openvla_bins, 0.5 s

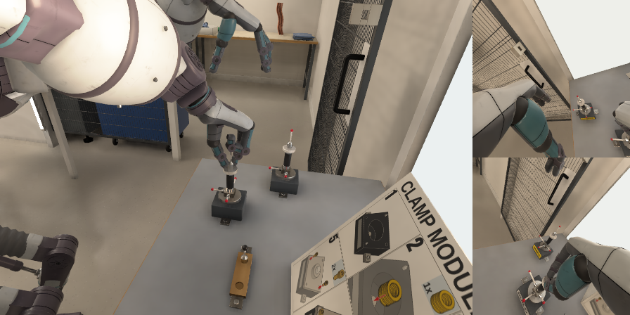R -16 7 654, -3 85 52, 93 -17 33, 0, tips 24 46 152, 25 70 154, 9 56 78. L 11 -240 713, -3 86 52, -97 10 -22, 119, tips 21 14 152, 30 -130 154, 6 -130 154. Base. Camera 496, 3 -86 -52

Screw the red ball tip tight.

128 128 128 128 128 128 3 128 113 132 126 142 133 128 128 128 128 128 128 128 128 128 255 128 128 128 128 128 128 128 128 128 128 128 128
